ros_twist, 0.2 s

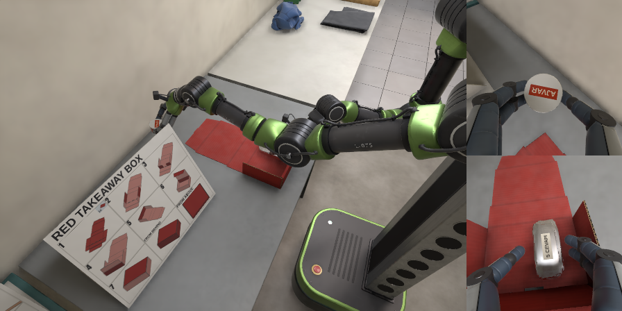R 465 -4 59, 59 -5 -81, -9 -100 0, 65, tips 0 -39 145, 12 40 147, -12 46 147. L 867 156 137, 50 40 -77, 63 -78 0, 42, tips 0 29 145, 12 -32 146, -12 -29 146. Base. Camera 305 713 847, 28 -58 -76, -90 -43 0

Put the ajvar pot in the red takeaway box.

right_twist: {linear: {x: 0.078, y: -0.062, z: 0.142}, angular: {x: 0.12, y: 0.13, z: 0.07}}
right_gripper: {position: 0.070}
right_thumb: {thumb_x: 0.000, thumb_y: 0.000, thumb_z: 0.000}
right_index: {index_x: 0.000, index_y: 0.000, index_z: 0.000}
right_middle: {middle_x: 0.000, middle_y: -0.020, middle_z: 0.001}
left_twist: {linear: {x: -0.132, y: -0.052, z: 0.001}, angular: {x: 0.00, y: 0.00, z: 0.00}}
left_gripper: {position: 0.027}
left_thumb: {thumb_x: 0.000, thumb_y: 0.000, thumb_z: 0.000}
left_index: {index_x: 0.000, index_y: 0.000, index_z: 0.000}
left_middle: {middle_x: 0.000, middle_y: 0.000, middle_z: 0.000}
cmd_vel: {linear: {x: 0.000, y: 0.000}, angular: {z: 0.00}}
